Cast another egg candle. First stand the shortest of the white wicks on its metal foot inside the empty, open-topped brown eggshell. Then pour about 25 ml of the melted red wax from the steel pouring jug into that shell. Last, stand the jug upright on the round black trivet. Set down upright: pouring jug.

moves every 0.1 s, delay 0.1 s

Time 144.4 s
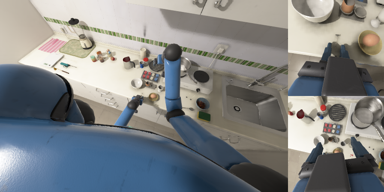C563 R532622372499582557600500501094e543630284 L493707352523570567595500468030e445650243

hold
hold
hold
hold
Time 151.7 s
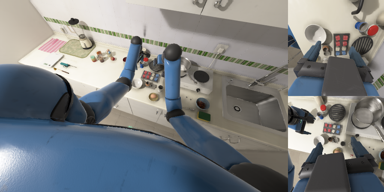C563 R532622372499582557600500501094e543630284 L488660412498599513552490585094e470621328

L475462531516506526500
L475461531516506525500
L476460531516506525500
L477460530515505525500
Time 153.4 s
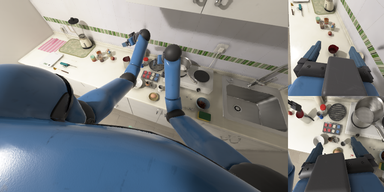C563 R532622373499582557600500501094e544629284 L467626438441557558570500571094e477614331

R500522501e500521499 L500521500e500520500
R500526500e500524496 L500526500e500522499
R500523499e500522497 L500524500e500521499
R500519499e500520499 L500519500e500520500
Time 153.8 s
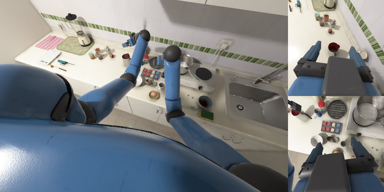C563 R532624372499582557600500501094e544630283 L467628438441557558570500571094e477614331

R500519500e500520500 L500518499e500520500
R500520500e500521499 L500519499e500520500
R500519500e500520500 L500519500e500520500
R500519500e500520500 L500519500e500520500
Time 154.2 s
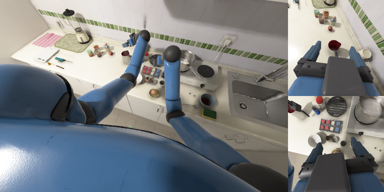C563 R532624373499582557600500501094e544630283 L467628438441557558570500571094e477614331

R500520500e500521499 L500520500e500520500
R500519499e500520499 L500519500e500520500
R500519499e500520499 L500519499e500520500
R500518500e500519500 L500518499e500520500
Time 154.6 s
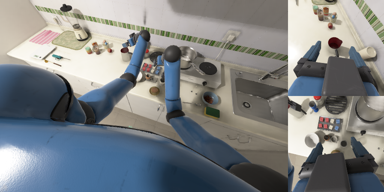C563 R532623372499582557600500501094e544630283 L467628438441557558570500571094e477614331

R500519500e500520500 L500519500e500520500
R500520500e500521500 L500520500e500520500
R500520500e500521499 L500520500e500521500
R500519499e500521500 L500519500e500520500
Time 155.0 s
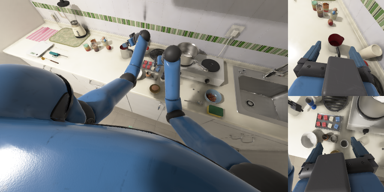C563 R532623373499582557600500501094e544630283 L467628438441557558570500571094e477614331

R500519499e500521499 L500519500e500521500
R500520500e500521500 L500520499e500521500
R500517500e499520501 L500517499e500520500
R500512500e499516503 L500512500e501517501
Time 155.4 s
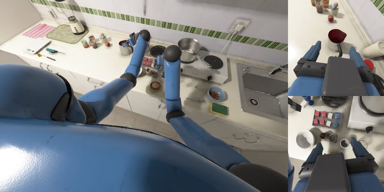C563 R532623373499582557600500501094e544630283 L467627438441557558570500571094e477614331

R500507500e499510502 L500507500e500510501
hold
hold
hold
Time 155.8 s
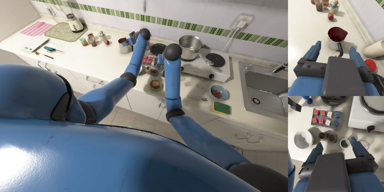C563 R532621373499582557600500501094e543630284 L467626438441557558570500571094e477615331

hold
hold
L498502502500500501500
L496504504
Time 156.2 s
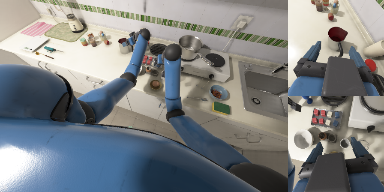C563 R532622373499582557600500501094e543630284 L467626438441556558570500571094e477615331

L494506506
L491509509
L489511511
L488512512
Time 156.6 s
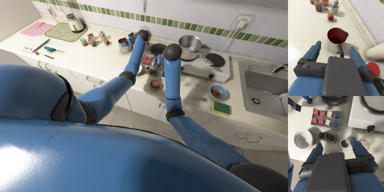C563 R532622373499582557600500501094e543630284 L464629442441556558570500571094e476613333

L487512513
L487512512
L488511512
L488510512
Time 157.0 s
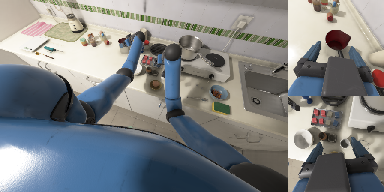C563 R532622373499582557600500501094e544630284 L458635447441556558570500571094e473610336

L489510510
L492508508
L494506506
L496503504
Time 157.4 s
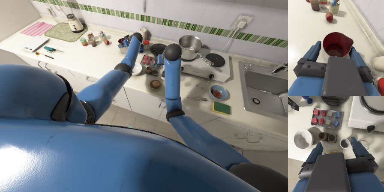C563 R532622373499582557600500501094e544630284 L454639452441556558570500571094e471605339

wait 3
L500500500
hold
hold
L500499500500500501460
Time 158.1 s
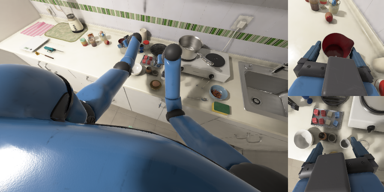C563 R532622373499582557600500501094e544630284 L453640453441556558570500571094e471603341

L500499499500500501460
L500499499500500500460
L500500500500500500460
L500500500501500500490
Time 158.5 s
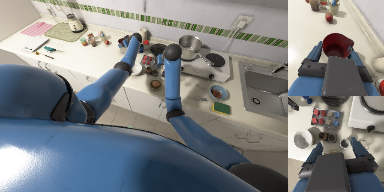C563 R532622373499582557600500501094e543630284 L453640453441556558570501571081e471603341

L500500500501500499490
L500500500500500500490
hold
hold
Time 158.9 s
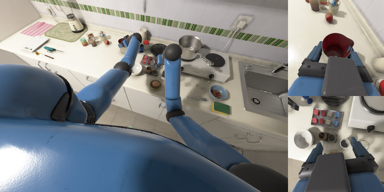C563 R532622373499582557600500501094e544630284 L453640453440555558570501571081e471603341

hold
hold
L500496499
L501491498
